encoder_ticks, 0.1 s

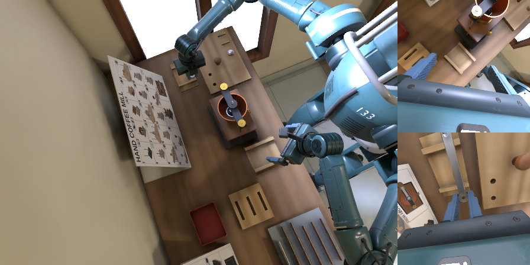R joints 75 67 -84 89 -96 82 -67, 469 -410 73, 0 0 -100, -100 0 0, 19. L joints 99 37 -83 139 -99 73 -129, 317 17 238, 28 -41 -87, -82 -58 0, 110. Torso joints 383. Base. Camera 576 215 1241, -3 -31 -95, -93 37 -9
2906,2806,1087,3064,957,2979,1282,19,3174,2465,1101,3629,924,2877,584,110,383,0,0,2048

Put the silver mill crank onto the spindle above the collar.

2943,2819,1108,3090,973,3036,1287,9,3174,2465,1102,3629,924,2877,584,110,383,0,0,2048
